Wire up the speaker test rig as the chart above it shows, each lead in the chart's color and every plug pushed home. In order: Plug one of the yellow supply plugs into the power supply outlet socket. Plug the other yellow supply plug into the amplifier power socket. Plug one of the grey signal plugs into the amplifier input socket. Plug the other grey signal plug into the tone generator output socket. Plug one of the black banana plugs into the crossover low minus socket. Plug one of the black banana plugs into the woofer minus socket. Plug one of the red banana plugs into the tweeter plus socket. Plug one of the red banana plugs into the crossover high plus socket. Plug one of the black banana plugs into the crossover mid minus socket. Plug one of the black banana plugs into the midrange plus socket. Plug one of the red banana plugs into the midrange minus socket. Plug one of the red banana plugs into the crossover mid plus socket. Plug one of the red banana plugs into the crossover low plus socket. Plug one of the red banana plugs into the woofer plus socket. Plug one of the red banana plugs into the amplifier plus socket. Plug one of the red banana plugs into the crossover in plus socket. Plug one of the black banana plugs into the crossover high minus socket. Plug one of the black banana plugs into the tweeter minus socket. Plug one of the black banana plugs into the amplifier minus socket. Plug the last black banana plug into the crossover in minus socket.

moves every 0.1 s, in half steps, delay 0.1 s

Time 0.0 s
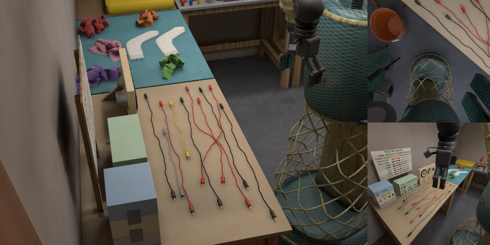C536 R590688562501600500445500583112e569594675

hold
B501500497
B503500489
B505500477
B507500466
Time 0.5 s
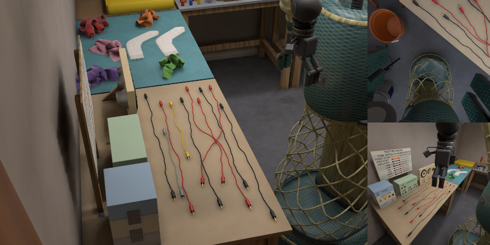C536 R587688563501600500447500585112e568594676

B509500455
R499500503 B512499446
B514499438
R496500501 B515499432
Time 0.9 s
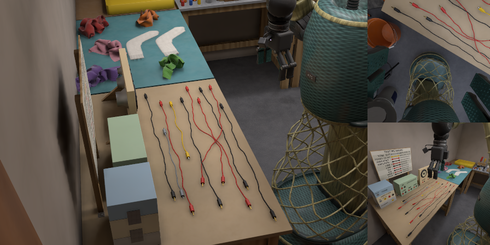C536 R569688575501600500460500591112e567594688

B516499427
B516499424
B517499422
B517499422
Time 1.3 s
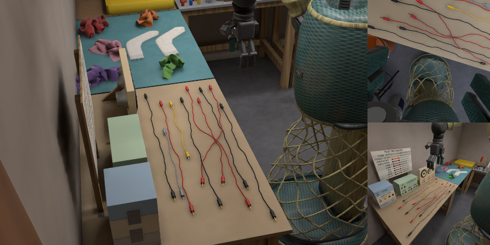C536 R544688597501600500481501598112e568594707

B517499424
B516499429
B514499434
B512499441
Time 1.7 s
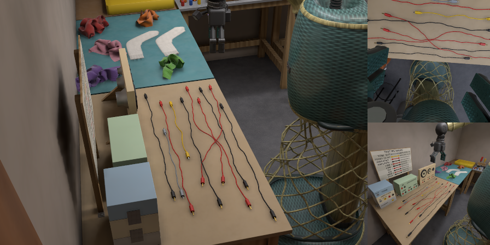C536 R525688625501600499504501600112e573594727

B511499450
B509499460
R501500497 B507499470
B505500481
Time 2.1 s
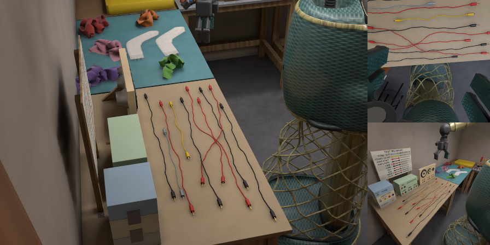C536 R516688644501600499518501598112e579594739

B501500493
R501500496 B494500499
B483500500
B470500500
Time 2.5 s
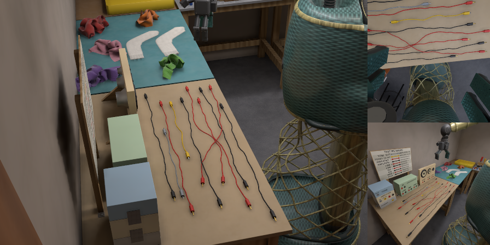C536 R517688646501600499520501598112e582594741

B459500499
B451500499
B443500500
B438500500
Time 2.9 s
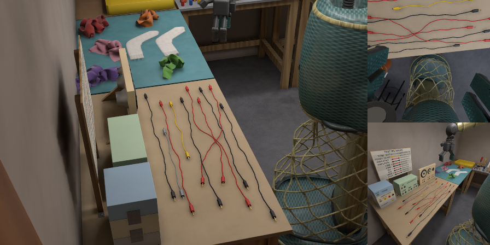C536 R536688642501600499520501598112e598594738

B436500500
R502498499 B436500500
B439500500
B444500500
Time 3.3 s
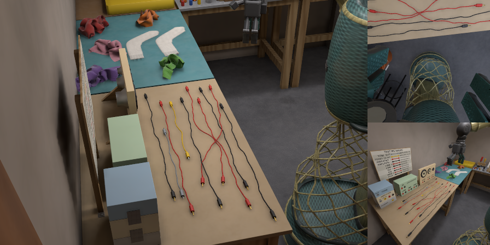C536 R563687637500600499520500598112e625594732

B452500500
B461500500
B472500500
B485500500
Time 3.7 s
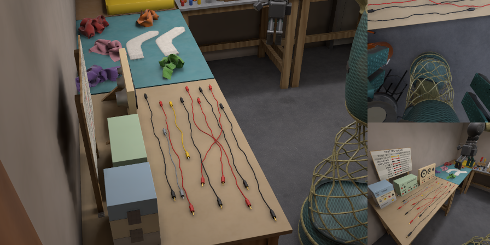C536 R582687633500600499520500598112e645594728

B496500502
B502500510
B505500521
B507500533
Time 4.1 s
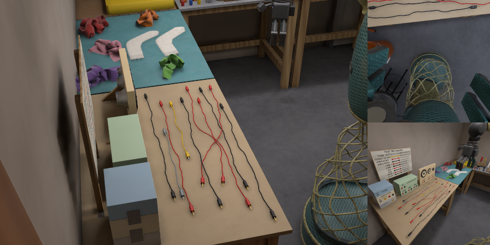C536 R584688630500600499518501598112e648594727

R501500496 B509500543
R499500496 B511500552
B512500560
B514501567
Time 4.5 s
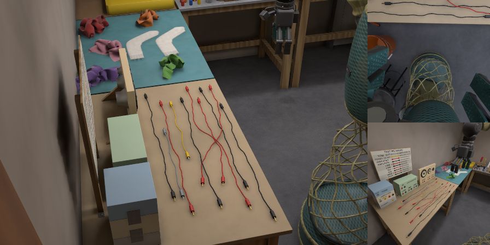C536 R584687613501600499504501600112e636594718

R501500497 B515501572
B516501576
B516501577
B516501580
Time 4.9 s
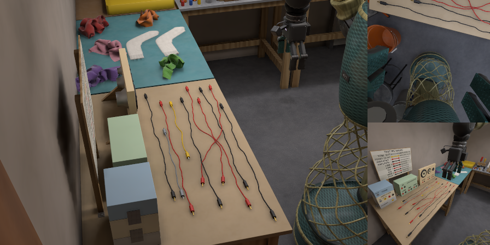C536 R589687585501600500482500598112e617594700

B516501578
R504500499 B516501576
R502500499 B515501573
B513501566
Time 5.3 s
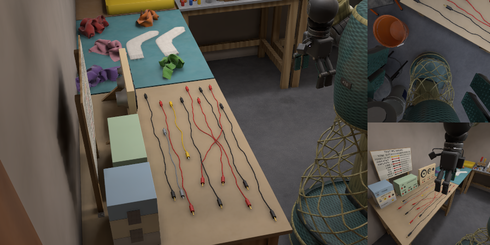C536 R601688557501600500460500592112e601594675

B512501560
B511501552
B509500543
R499500503 B507500532
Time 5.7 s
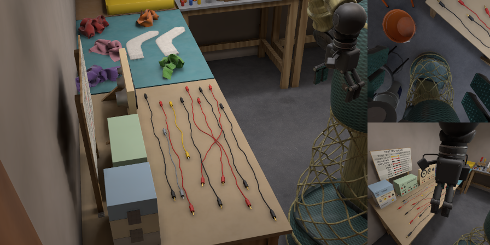C536 R613688539501600500445500583112e593594654

B505500523
R499498503 B502500512
hold
hold
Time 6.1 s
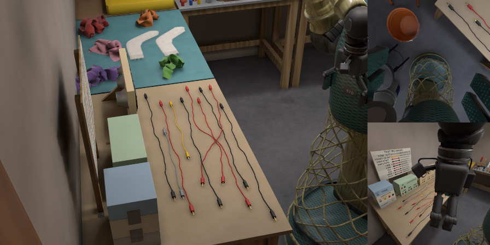C536 R618688533501600500440500580112e591594645

hold
R500500500
hold
hold
hold
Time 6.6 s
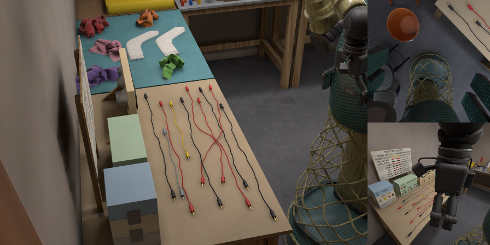C536 R618688534501600500440500580112e590594645

Re528486502
Re556474503
Re564472503
Re565474500
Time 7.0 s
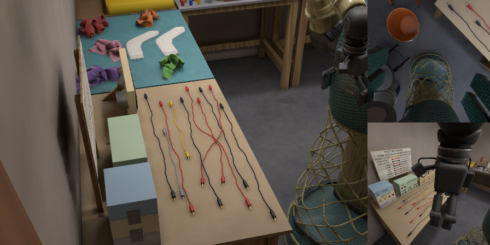C536 R618688534501600500440501580112e596591646

Re565476500
R500500500e550484499
Re523494499
hold
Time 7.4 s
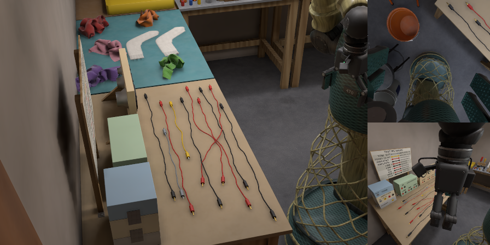C536 R618688534501600500440501580112e609586646

hold
R487506506500498500460e470508505
R476516516500496500460e441516513
R448530529500492500460e436518523
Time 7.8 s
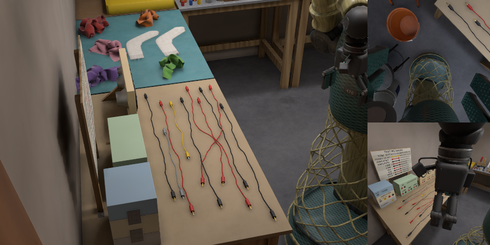C536 R617688534501600500440500580112e607587646

R427542540500488500460e438516530
R415550550501482502464e434518538
R408556554499478503500e432522543
R404558556499478503500e430528545
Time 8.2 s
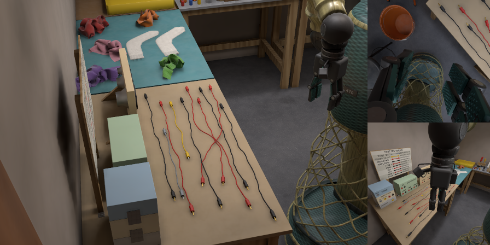C536 R603697542500600500432500574048e593591652

R404558556501476502500e429532546
R404556556501474502500e427536547
R406558555501472502500e427540548
R404558556500472500500e432544549
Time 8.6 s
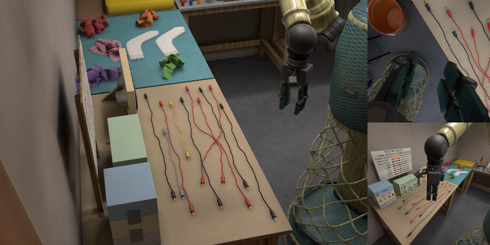C536 R582709554500600499420500560040e576598663

R405558558501472502500e434546550
R404556556501470502500e436548550
R406558555503470501500e438552549
R406560555503470501500e449546544
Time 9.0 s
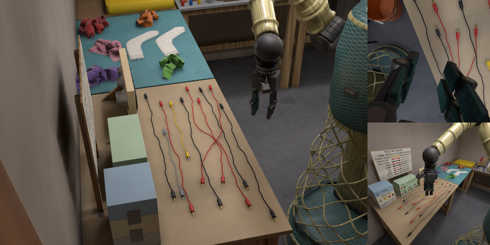C536 R561722567500600499409501541040e561609674

R406560555501470502500e459542542
R406560555501470502500e458548545
R406560555501470502500e454556546
R404562556501472502500e454558546
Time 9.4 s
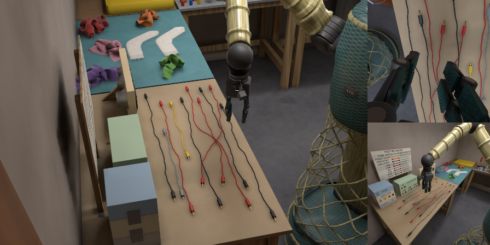C536 R541735579501600499402501519040e550620684

R406562553501472502500e460558544
R408562553501474502500e462558539
R408564554501476502500e464560539
R410566552501478502500e469558533
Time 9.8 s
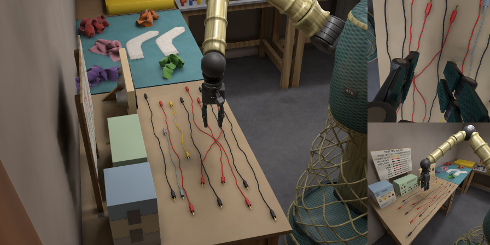C536 R520749591501600499400501498040e540633694

R411570551501480502500e471558526
R420570546501482502500e473554521
R434564538501486502500e477548514
R457550522
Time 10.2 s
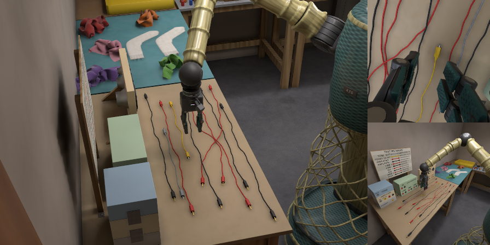C536 R502765602501600499402501482040e533646701

R478534509
R494516502
hold
hold
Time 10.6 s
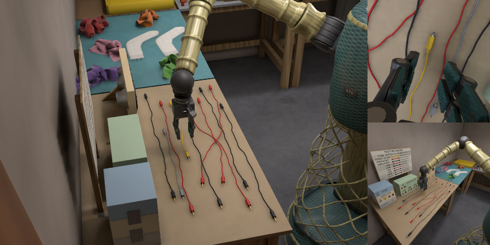C536 R495773605500600499402500479040e531651701

R500498500500500500500
hold
R501502497
R503512497
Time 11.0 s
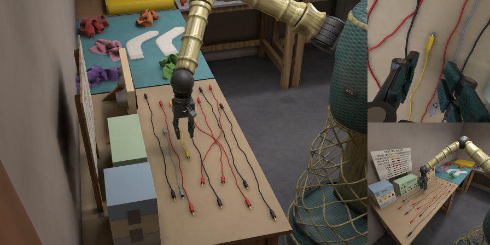C536 R495773605500600499402500479040e531651701

R504524499
R504536499500498500500
R505542496500498500482
R504544492e488520481
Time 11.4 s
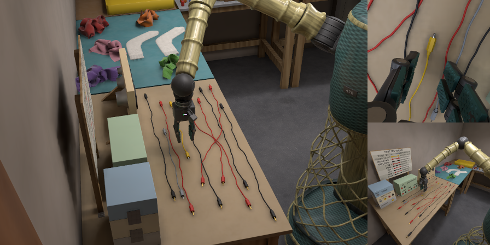C536 R496778605500600499402500479040e530653699

R504544494e488520481
R503544495e488520483
R503540497e489522485
R504536499e491518486
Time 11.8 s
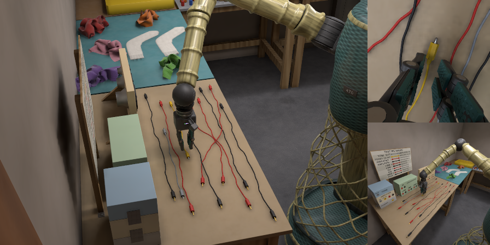C536 R496788604501600500402500479022e527657695

R502532499501498502500e492516488
R500522500e495510491
R502514499500500500500
hold
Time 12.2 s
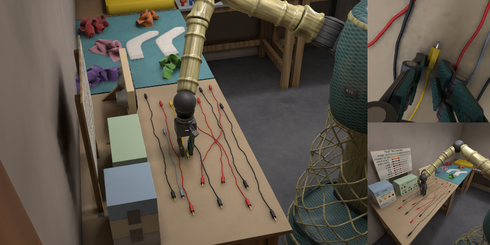C536 R497795604500600500403500478022e525660692

hold
R502506499500500500478
hold
hold
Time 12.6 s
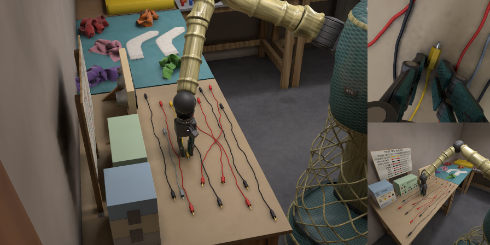C536 R497795604500600499403500478022e525661692

hold
hold
hold
R500486500
R501466497500500500500
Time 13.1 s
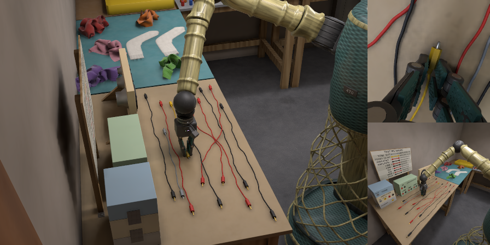C536 R497795604500600500403500478013e525661692

R505444488498504501500
R507434475498510501500e512472505
R512440452497520499500e509474482
R514450431496530499500e507472456
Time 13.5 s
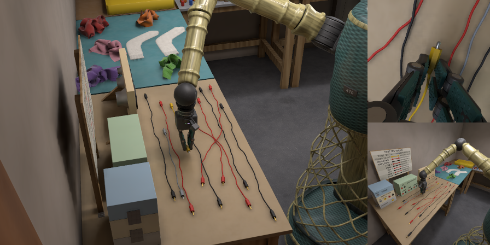C536 R498783600500600498401500483013e528655694

R518460410496540499500e507470431
R523466394496548499500e510470413
R524474392496552501500e515472401
R522480397496554501500e518474398
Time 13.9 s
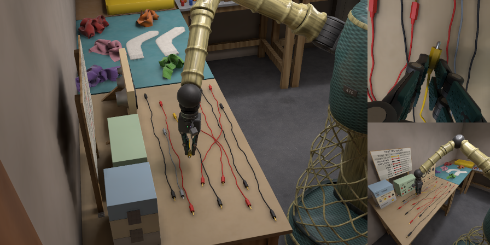C536 R502775580500600496401500515013e530649680

R520484399498554501500e520478397
R519488402498554501500e523484396
R518492400498556501500e528488397
R515494401498556501500e530494396
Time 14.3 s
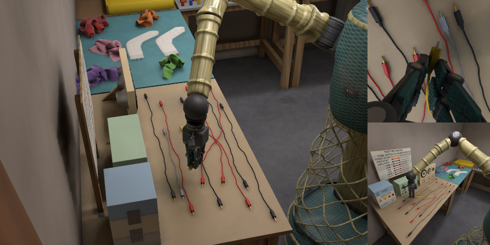C536 R506772558498600496416500554013e534644657

R510498398499554503500e530504396
R502506403499552503500
R491518419498544501500
R477526436498538501500
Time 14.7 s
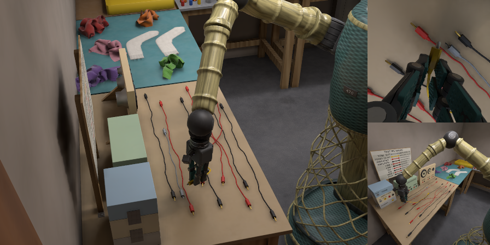C536 R507773537496600497444500583013e541645634

R459540450498538501500
R444552461498536501500
R432556471498532501500e488572456
R431550480499528503500e485572467
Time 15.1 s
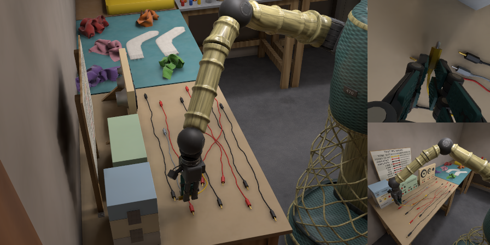C536 R498783526496600498469500595013e542656619

R446536488499516503500
R462522493
R480508498501500502500
hold
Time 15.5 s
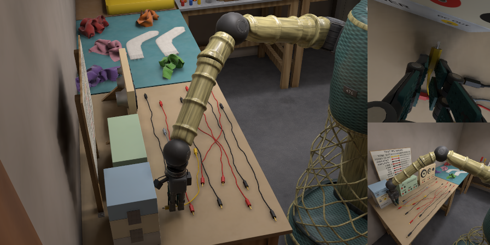C536 R487790523495600499479500598013e539668614

hold
hold
hold
R497502505
R497502509
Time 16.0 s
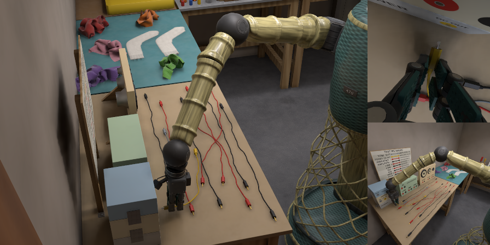C536 R487790523495600499479500598013e539669614

R498502507
R499500503
hold
hold
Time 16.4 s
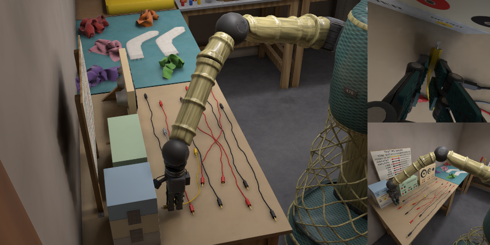C536 R486790524495600499479500598013e539669615

hold
hold
hold
R502498499
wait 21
R500500500
R491504499
R482508495
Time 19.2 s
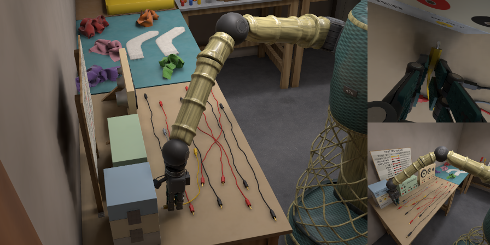C536 R486790524495600499479500598013e539669615

R479506494
R482502495
R484496497
R486498496
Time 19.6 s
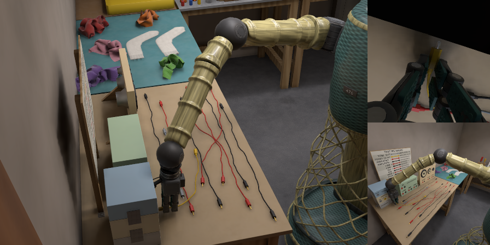C536 R482791523495600499479500598013e538673613

R491498497498500507500
R493496498497498511500
R495494497496498514500
R493492498496500514500
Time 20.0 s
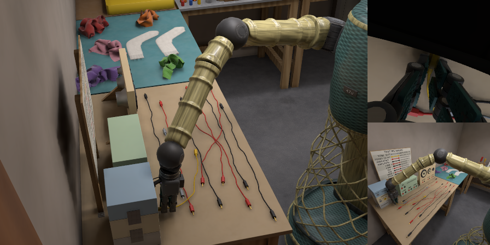C536 R481791523491600498478500598013e539673613

hold
R493490498498500507500
hold
hold
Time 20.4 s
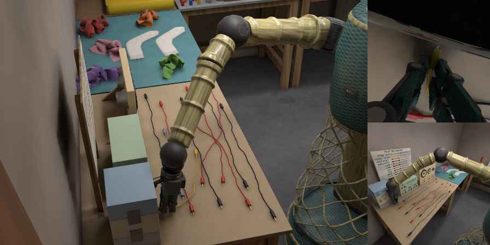C536 R480792523487599497478500598013e540670612

R489490497498500507500
R484488497497500511500
R482488495497500511500
R479490494497500511500
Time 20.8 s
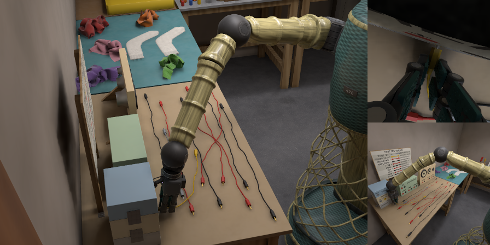C536 R480791523485599497478500598013e541669612

R484492497
hold
hold
R493496498499500503500
R500498500500500500512
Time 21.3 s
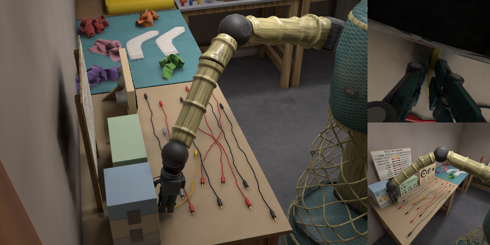C536 R479791522483598497479500598013e541669611

R500500500e497500505
hold
hold
R504496499
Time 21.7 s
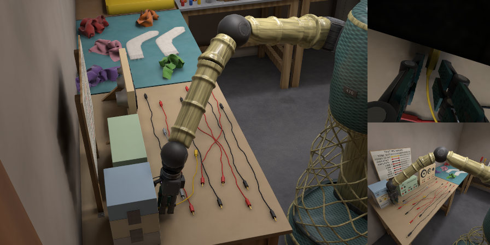C536 R479791523483599497479500598025e541669612

R511486501
R517474507500502500515
R528466521499510498500
R538464534500520494500
